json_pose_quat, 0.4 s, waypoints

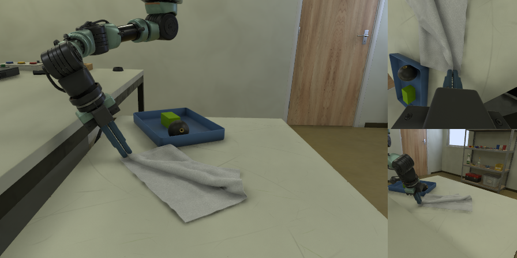R 540 -45 744, -25 40 -88, 45 -76 -47, 2. Camera 1189 103 1019, -95 2 -32, 1 100 2
{"arm": {"position": [0.540, -0.045, 0.744], "rotation": [0.233, -0.935, -0.260, 0.068], "gripper": 0.002}}

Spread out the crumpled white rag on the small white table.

{"arm": {"rotation": [0.233, -0.934, -0.260, 0.068], "gripper": 0.017}}
